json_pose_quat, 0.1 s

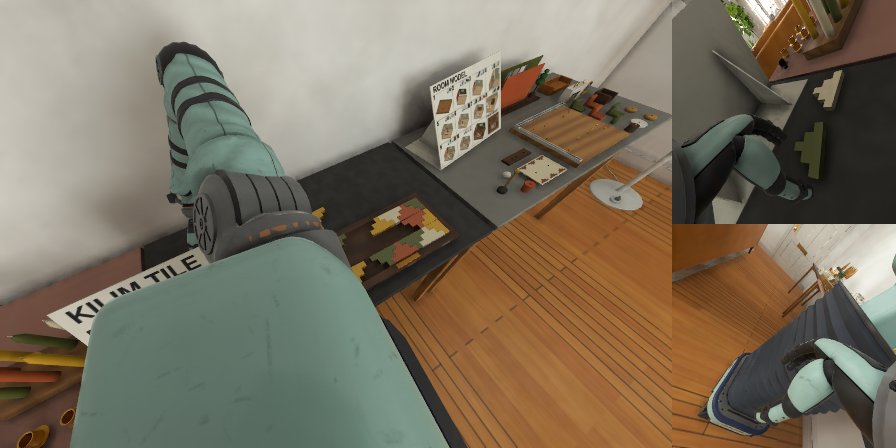R 253 -232 65, 0 0 -100, -98 22 0, 65, tips 13 1 105, 18 78 105, 3 78 105. L -194 525 65, 0 0 -100, 36 93 -1, 66, tips 13 0 104, 17 -78 105, 4 -79 105. Base. Head 66 54. Camera 49 68 635, 19 54 -82, 91 -41 -5
{"right": {"position": [0.253, -0.232, 0.065], "rotation": [0.001, -0.625, 0.781, -0.002], "gripper": 0.065, "thumb": [0.013, 0.001, 0.105], "index": [0.018, 0.078, 0.105], "middle": [0.003, 0.078, 0.105]}, "left": {"position": [-0.194, 0.525, 0.065], "rotation": [0.002, -0.181, -0.983, 0.003], "gripper": 0.066, "thumb": [0.013, 0.000, 0.104], "index": [0.017, -0.078, 0.105], "middle": [0.004, -0.079, 0.105]}, "base": [0.000, 0.000, 0.000], "head": [1.151, 0.944]}

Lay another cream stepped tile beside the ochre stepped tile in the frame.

{"right": {"position": [0.252, -0.232, 0.065], "gripper": 0.064}, "left": {"position": [-0.254, 0.506, 0.065], "rotation": [0.005, -0.073, -0.997, -0.002]}}
